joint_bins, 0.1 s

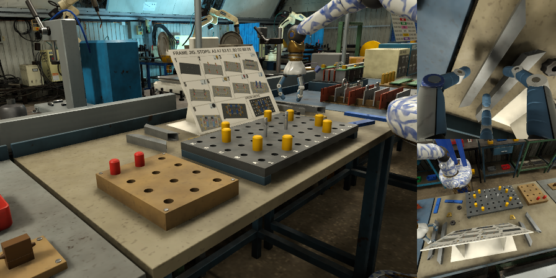R joints 20 61 18 60 -18 62 -92, 657 -118 54, 0 0 -100, 1 100 0, 67, tips 0 -41 146, 36 21 147, -36 21 147. Torso joints 594. Base. Camera -87 1107 298, 69 -66 -29, -70 -72 -2

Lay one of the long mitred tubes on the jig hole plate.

128 129 128 129 128 126 128 122 128 128 128 128 128 128 128 128 128 128 128 128 128
